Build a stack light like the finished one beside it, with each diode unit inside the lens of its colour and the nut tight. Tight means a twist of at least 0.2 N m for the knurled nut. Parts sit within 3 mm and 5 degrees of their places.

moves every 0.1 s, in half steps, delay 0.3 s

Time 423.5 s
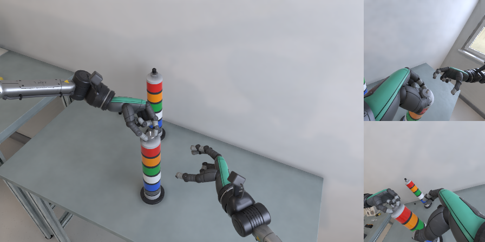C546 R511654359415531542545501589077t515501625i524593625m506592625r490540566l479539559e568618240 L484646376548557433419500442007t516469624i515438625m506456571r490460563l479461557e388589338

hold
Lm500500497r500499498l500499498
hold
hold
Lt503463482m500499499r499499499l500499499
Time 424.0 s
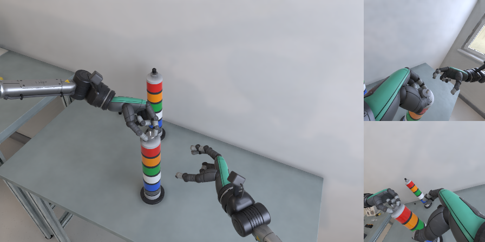C546 R510654359415531542545501589077t515501625i524593625m506592625r490540566l479539559e568618240 L484646376547557433418500443007t516469624i515438625m507456566r490459558l479460553e389589339

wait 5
L502498501500508500500
L502500501500516500500
L503500502500518500500
L501500503500516500500
L501500503500510500500
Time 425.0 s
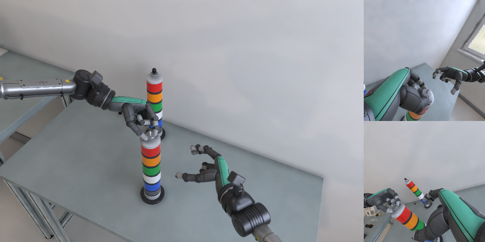C546 R510654359415531542545501589077t515501625i524593625m506592625r490540566l479539559e568618240 L484646376546557432417500444008t516469624i515438625m507455563r490458556l478458552e390589339

hold
hold
hold
hold
hold
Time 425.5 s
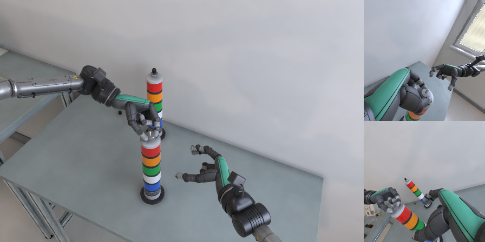C546 R510654359415531542545501589077t515501625i524593625m506592625r490540566l479539559e568618240 L484646376538557427411500454008t516469624i515438624m507455563r490458556l478458552e395591340

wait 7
L500500504500508500500
L500500504500514500500
L501498505502516501500
L502498504500516500500
Lt501462482r500499499l500500499
L498498503500504500500
L498498503
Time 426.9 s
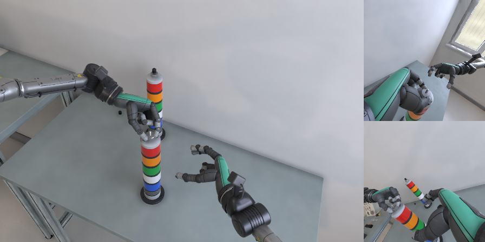C546 R511654359415531542545501589077t515501625i524593625m506592625r490540566l479539559e568618240 L485646376533558425408500460008t517470624i516439624m507455563r490458556l478458552e400593340

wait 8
Lt500462481i506532484
hold
hold
L499500506500508500500
L499500506500514500500
L499500509500514500500
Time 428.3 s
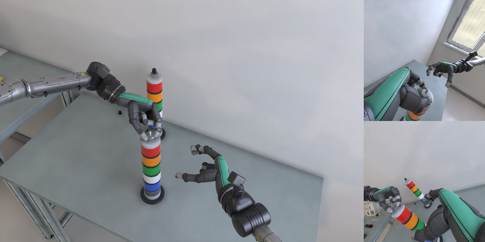C546 R510654359415531542545501589077t515501625i524593625m506592625r490540566l479539559e568618240 L485646376529557424407500464008t517470624i516439624m507455563r490457555l478458551e403595340

L499500509500512500500
L498498508500508500500
L497500510
hold
hold
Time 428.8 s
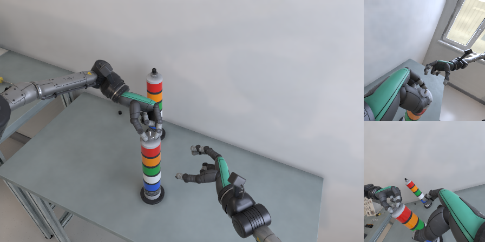C546 R511654359415530543545500589077t515501625i524593625m506592625r490540566l479539559e568618240 L485646375523557421404500472007t516469624i517439624m507455563r490457555l478458551e410598340

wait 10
Lt501468485i504528487
Lt500486496i502512496
Lt500501500i499500500
Li499499500
Lt499501499i500499499
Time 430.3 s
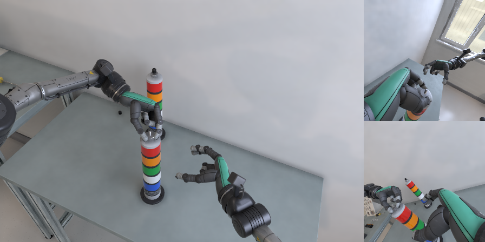C546 R510654359415530542545500589077t515501625i524593625m506592625r490540566l479539559e568618240 L485646375521557421403500475006t516468624i517439625m507455563r490457555l478458551e411599340

Lt499500499i500499499
Lt499502499i500497499m500500501r500500501
Lt499509500i500489501m500501505r500501502l500501501
Lt499513500i499485501m500502507r500502506l501502505
Lt499508501i499491501m500501507r500501504
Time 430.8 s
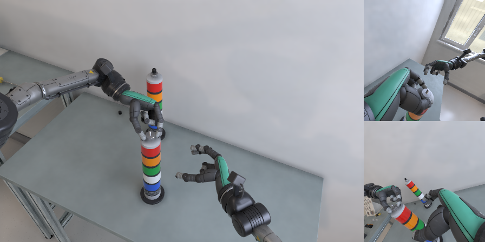C546 R510654359415531542545501589077t515501625i524593625m506592625r490540566l479539559e568618240 L484646376521557421403501475013t516473624i516435625m507455563r490457555l478458551e412599340

Lt500502500i499499500m500500506r500501506l501502504
Lr500501505l500501504
Ll500500504
Lr500500502
Lm500500501r500500501
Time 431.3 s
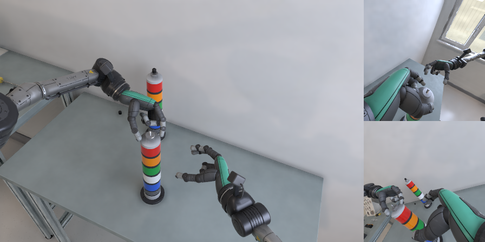C546 R510654359415531542545501589077t515501625i524593625m506592625r490540566l479539559e568618240 L484646376521557421403500475029t515484624i515422626m507456572r490459561l479461556e412599340

hold
L500498500
hold
L498498499500494500500
L498500499500484500500
L496500500502472501500
L492500498500464500500
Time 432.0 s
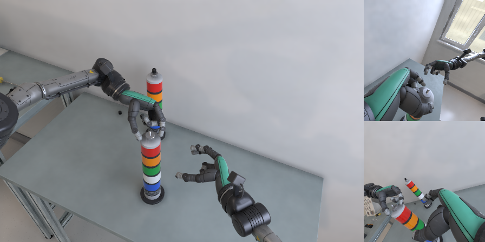C546 R510654359415531542545501589077t515501625i524593625m506592625r490540566l479539559e568618240 L484646376521557421403500475028t515483624i515424625m507456574r490460566l479461560e412599340

L490498497500456500500
L493498496500452500500
L494498494501452498500
L494500494501456498500
L496500495500464500500
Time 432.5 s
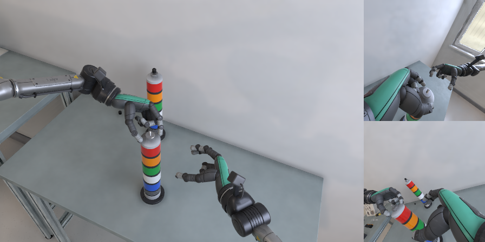C546 R510654359415531542545501589077t515501625i524593625m506592625r490540566l479539559e568618240 L484646376537557427411500455028t515483624i515424625m507456574r490460566l479461560e393591340

L498500496502474501500
L499500497502484501500
L498500499
hold
hold
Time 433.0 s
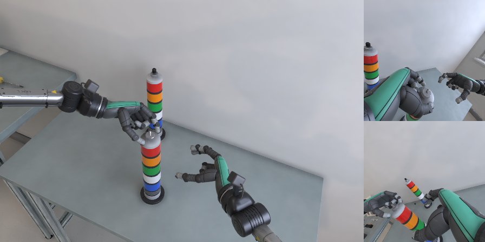C546 R510654359415531542545501589077t515501625i524593625m506592625r490540566l479539559e568618240 L484646376563557448436501424028t515483624i515424625m507456574r490460566l479461560e377587335

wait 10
Li500501500
Lt500496500i500505500
Li500505500
Lt500496500i500505500
Lt500496500i500505500
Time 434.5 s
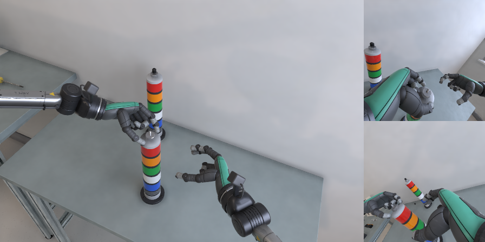C546 R510654359415531542545501589077t515501625i524593625m506592625r490540566l479539559e568618240 L483646376564558450438501422027t515483624i515425625m507456574r490460566l479461560e376586335

Li500505500
Lt500497500i500506500
Lt500497500i500506500
Lt499496500i500506500
Lt499496500i500507499
